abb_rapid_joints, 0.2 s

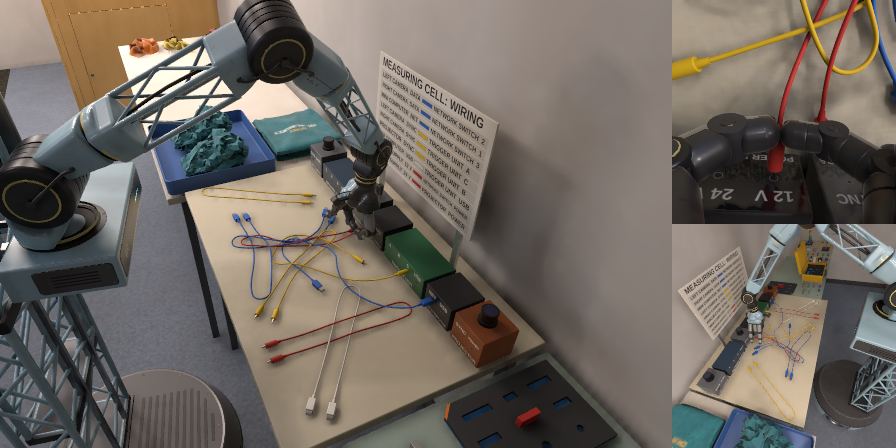R joints 3 58 25 93 -27 41 -73, 725 188 39, -11 4 -99, -28 96 7, 0, tips 0 -15 158, 30 102 174, 0 7 158, -30 96 176. Torso joints 605. Base. Camera 413 -843 909, 19 76 -62, 97 -23 1
MoveAbsJ [3.2,57.8,25.0,92.9,-27.0,41.0,-72.7], vmax, fine, tool0;
g_MoveTo 0.0;
Set_thumb [0.0,-14.9,158.4];
Set_index [30.3,101.7,174.1];
Set_middle [0.0,7.5,158.1];
Set_ring [-30.3,95.7,176.2];
Set_torso [604.6];
Set_base [0.0,0.0,0.0];

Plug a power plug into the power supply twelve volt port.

MoveAbsJ [3.1,58.1,25.0,92.2,-27.0,41.3,-72.9], vmax, fine, tool0;
Set_thumb [0.0,-7.9,153.8];
Set_index [30.3,107.6,169.6];
Set_middle [0.0,-0.7,153.9];
Set_ring [-30.3,96.2,175.9];
